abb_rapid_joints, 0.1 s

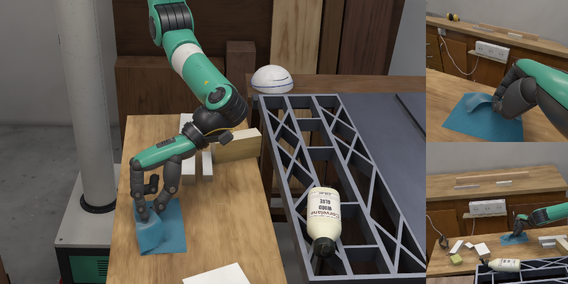R joints 69 29 61 -53 -85 115, 142 -689 27, -16 -42 -90, -98 -7 20, 0, tips 20 48 152, 26 64 154, 9 56 79. Camera 256 -1467 718, 1 83 -56, 100 0 2
MoveAbsJ [68.9,29.3,60.9,-53.5,-85.0,115.5], vmax, fine, tool0;
g_MoveTo 0.0;
Set_thumb [19.9,48.4,152.2];
Set_index [26.4,64.3,154.2];
Set_middle [8.6,55.5,78.8];

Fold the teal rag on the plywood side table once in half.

MoveAbsJ [68.7,29.4,61.0,-53.1,-85.1,115.6], vmax, fine, tool0;
Set_thumb [22.9,61.7,147.4];
Set_index [27.6,50.9,148.6];
Set_middle [8.6,55.6,78.8];
